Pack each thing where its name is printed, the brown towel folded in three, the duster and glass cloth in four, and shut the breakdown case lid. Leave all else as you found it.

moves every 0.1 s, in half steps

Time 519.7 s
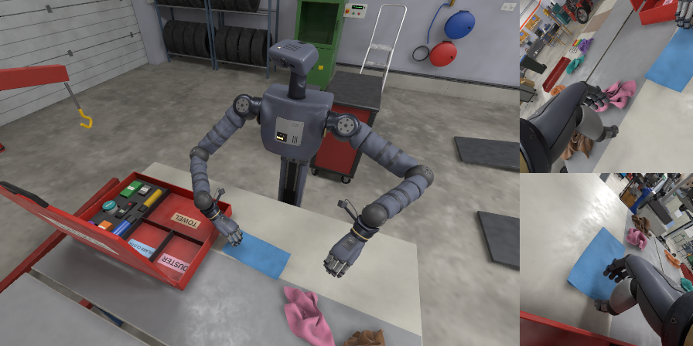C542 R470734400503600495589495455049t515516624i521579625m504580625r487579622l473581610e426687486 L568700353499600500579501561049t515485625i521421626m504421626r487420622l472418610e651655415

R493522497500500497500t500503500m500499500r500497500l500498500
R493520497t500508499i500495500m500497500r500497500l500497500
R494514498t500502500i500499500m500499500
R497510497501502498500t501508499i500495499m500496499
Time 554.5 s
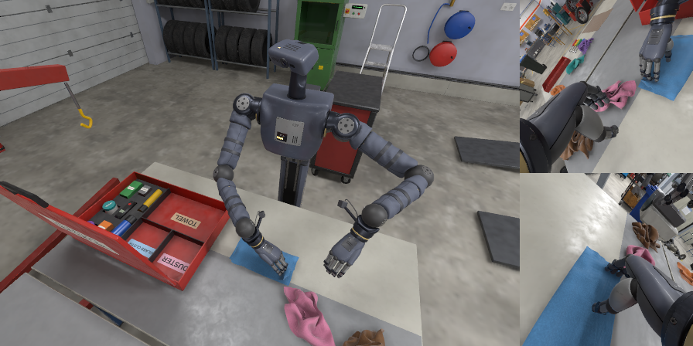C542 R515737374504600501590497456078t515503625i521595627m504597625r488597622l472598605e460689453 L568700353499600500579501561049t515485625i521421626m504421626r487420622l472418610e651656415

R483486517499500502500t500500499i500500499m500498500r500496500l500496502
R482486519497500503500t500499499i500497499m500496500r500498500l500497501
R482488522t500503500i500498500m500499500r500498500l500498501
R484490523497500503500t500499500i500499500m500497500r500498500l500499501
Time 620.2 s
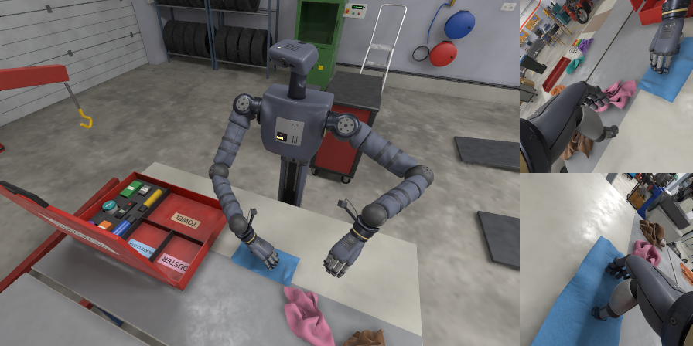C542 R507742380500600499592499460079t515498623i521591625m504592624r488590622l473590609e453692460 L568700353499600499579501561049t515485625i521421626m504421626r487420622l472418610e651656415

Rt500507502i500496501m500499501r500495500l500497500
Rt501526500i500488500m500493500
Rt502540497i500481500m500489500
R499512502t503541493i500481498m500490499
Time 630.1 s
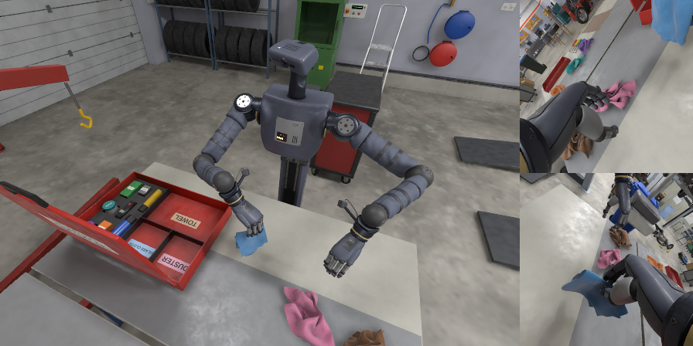C542 R495689381500600500584500446001t516542623i521558625m504558625r488553622l472554609e439674453 L568700353499600500579501561049t515485625i521421626m504421626r487420622l472418610e651655415

hold
hold
hold
hold
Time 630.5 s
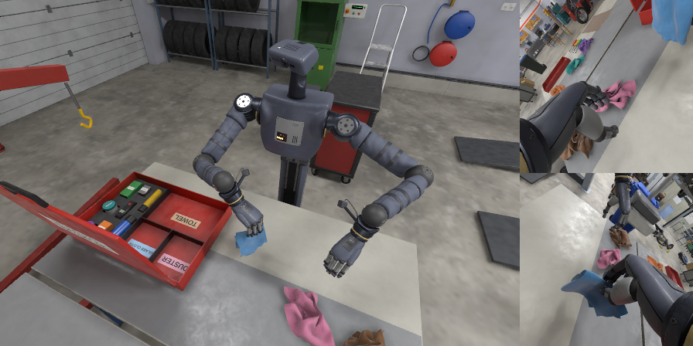C542 R495689381500600500584500446001t516542623i521558625m504558625r488553622l472554609e439674453 L568700353499600500579501561049t515485625i521421626m504421626r487420622l472418610e651656415

hold
R496500502500502500500
R490500502500504500500
R481498505500508500500
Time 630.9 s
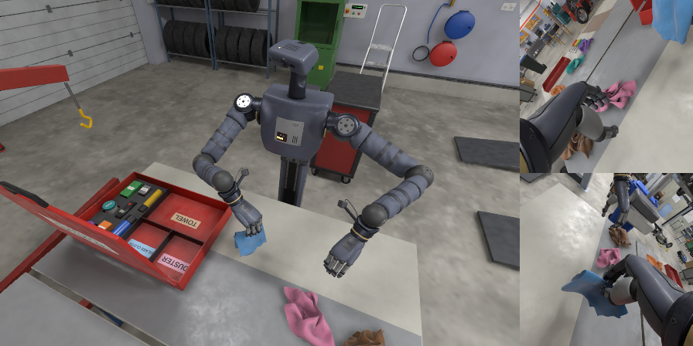C542 R494689381500600500583500444001t516542623i521558625m504558625r488553622l472554609e439675454 L568700353499600500579501561049t515485625i521421626m504421626r487420622l472418610e651656415

R471498507500510500500
R460500511501514498500
R452500512501518498500
R443500513500522500500
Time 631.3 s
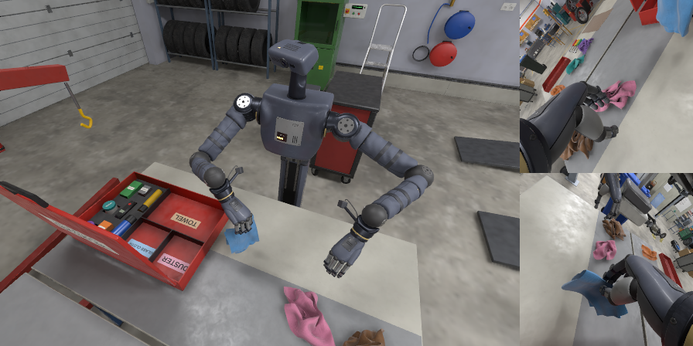C542 R484689383500600500576500435001t515542623i521558625m504558625r488553622l472554609e434675459 L568700353499600500579501561049t515485625i521421626m504421626r487420622l472418610e651656415

R437498514500522500500
R436500515500522500500
R436498515500524500500
R436500515502524501500
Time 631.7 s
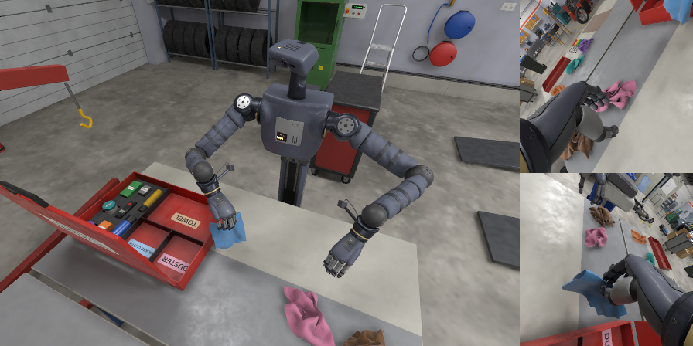C542 R472688386501600500565500424001t515542623i521558625m504558625r488553622l472554609e427676468 L567700353499600500579501561049t515485625i521421626m504421626r487420622l472418610e651656415

R436500515502524501500
R436498515500524500500
R436498515500524500500
R436498515500524500500
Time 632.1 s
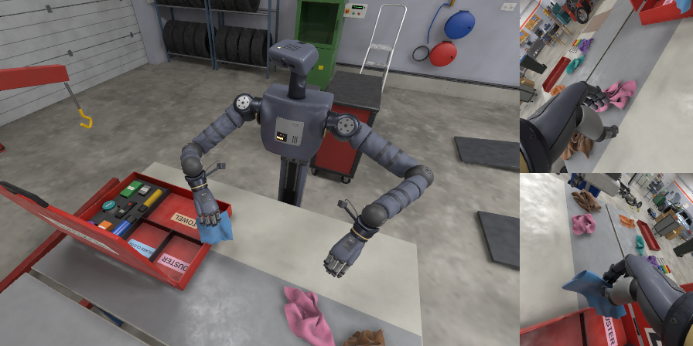C542 R456688390500600500548500412001t515542623i521558625m504558625r488553622l472554609e422675476 L567700353499600500579501561049t515485625i521421626m504421626r487420622l472418610e651656415

R436500515500522500500
R436500515500522500500
R436500515502524501500
R436502515500524503500
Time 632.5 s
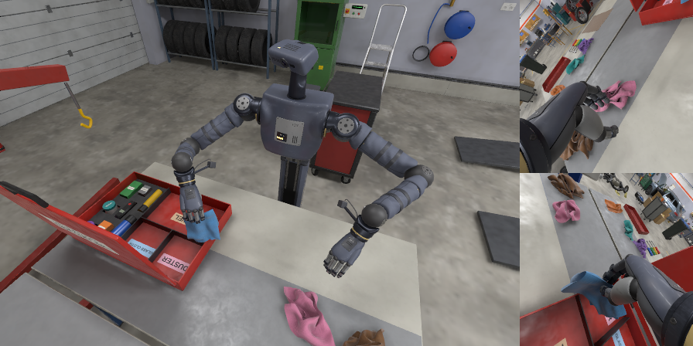C542 R442688393500600501532501405001t514542623i521557625m504558625r488553622l472554609e417674484 L567700353499600500579501561049t515485625i521421626m504421626r487420622l472418610e651655415

R436502515499522502500
R436502515500522500500
R436504515500522500500
R436504515500522500500
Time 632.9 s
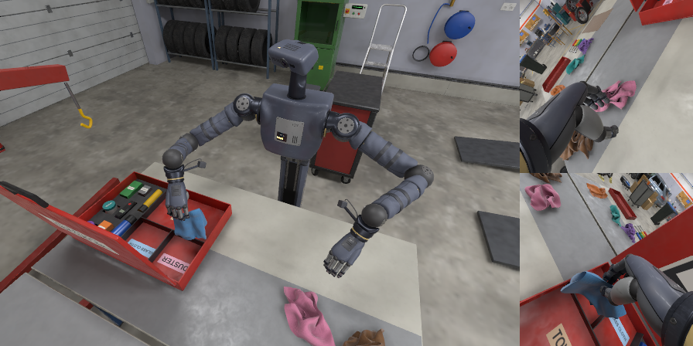C542 R428689396500600500515500401001t514542623i521557625m504558625r488553622l472554609e414672491 L567700353499600500579501561049t515485625i521421626m504421626r487420622l472418610e651655415

R436506515500522500500
R436504515500522500500
R436504515502522501500
R436506515502522501500
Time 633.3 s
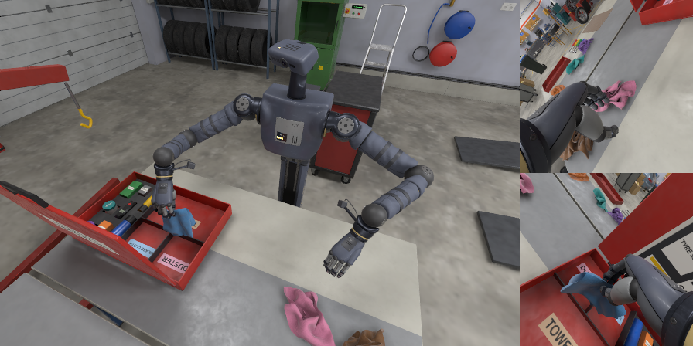C542 R414690400500600501499501400001t514542623i521557625m504558625r488553622l472554609e412671497 L567700353499600500579501561049t515485625i521421626m504421626r487420622l472418610e651655415

R436506515499522502500
R436504515500522500500
R436504515500522500500
R437504514500522500500
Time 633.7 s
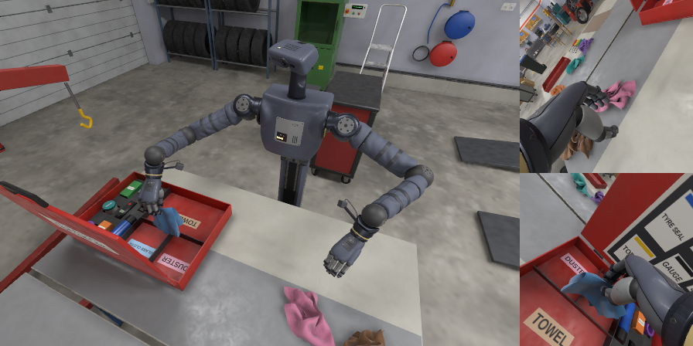C542 R400691403501600500482500402001t514542623i521557625m504558625r488553622l472554609e411669501 L567700353499600500579501561049t515485625i521421626m504421626r487420622l472418610e651655415

R439506515502520501500
R439506515499520502500
R442508515499520502500
R449512513500516500500
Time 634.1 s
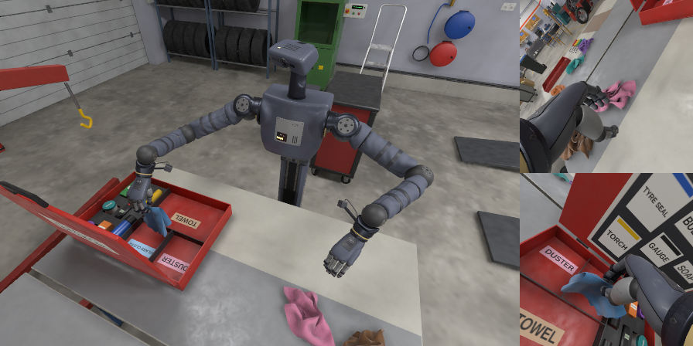C542 R387693406500600500468500405001t514542623i521557625m504558625r488553622l472554609e410668504 L567700353499600500579501561049t515485625i521421626m504421626r487420622l472418610e651655415

R458518510500512500500
R467524509502510501500
R475528508502508501500
R482532506
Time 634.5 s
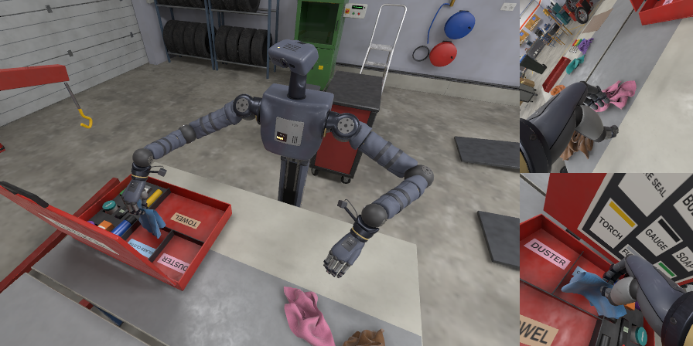C542 R380699408500600501461501408001t514542623i521557625m504558625r488553622l472554609e410668505 L567700353499600500579501561049t515485625i521421626m504421626r487420622l472418610e651655415

R489534504
R492534504
R492530504
R495524503
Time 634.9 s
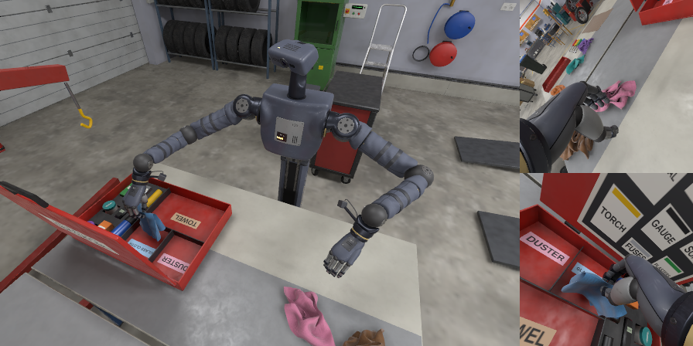C542 R378706409500600501461501408001t514542623i521557625m504558625r488553622l472554609e411670506 L567700353499600500579501561049t515485625i521421626m504421626r487420622l472418610e651655415

R496520502
R497514500
R499508502
hold
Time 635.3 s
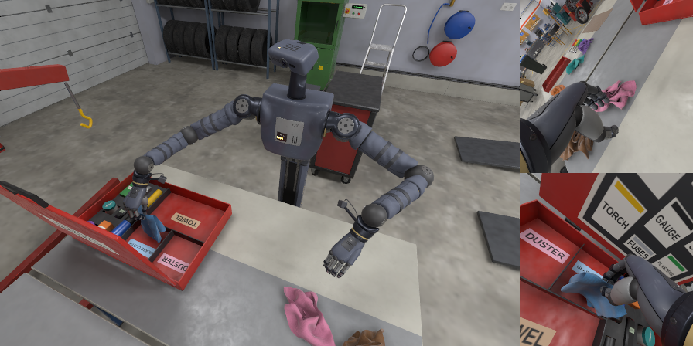C542 R378708409500600501461501408001t514542623i521557625m504558625r488553622l472554609e412671506 L567700353499600500579501561049t515485625i521421626m504421626r487420622l472418610e651655415

R500500500
hold
hold
hold
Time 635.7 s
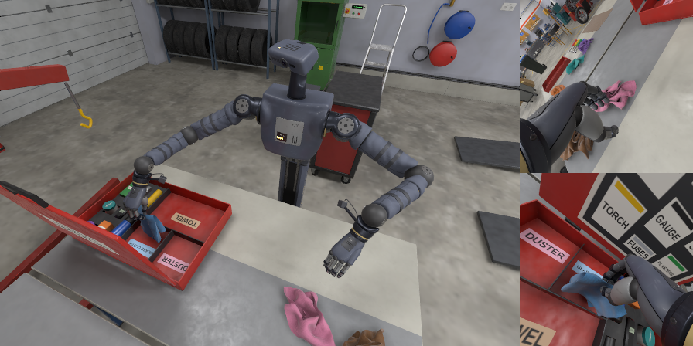C542 R378708409500600501461501408001t514542623i521557625m504558625r488553622l472554609e412671506 L567700353499600500579501561049t515485625i521421626m504421626r487420622l472418610e651656415

hold
hold
hold
hold
hold
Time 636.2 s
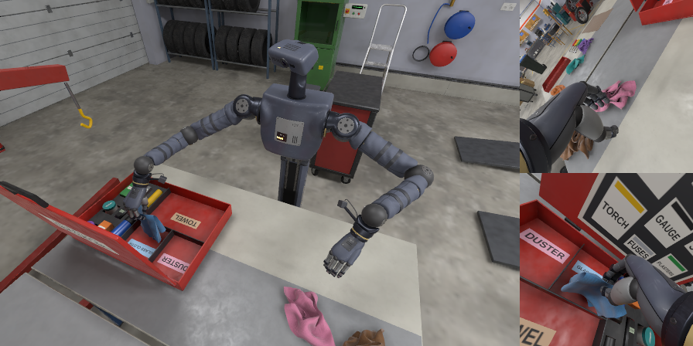C542 R378708409500600501461501408001t514542623i521557625m504558625r488553622l472554609e412671506 L567700353499600500579501561049t515485625i521421626m504421626r487420622l472418610e651656415

hold
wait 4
R502502501
R502504504
R504508508
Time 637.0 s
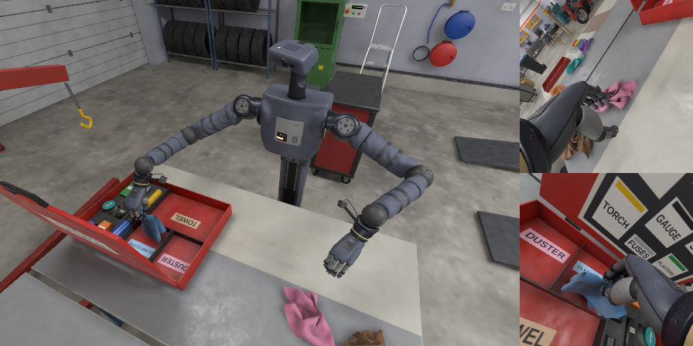C542 R378709410500600501461501408001t514542623i521557625m504558625r488553622l472554609e412671507 L567700353499600500579501561049t515485625i521421626m504421626r487420622l472418610e651656415

R507512511497500500500
R505516509
R503516505
R501514496
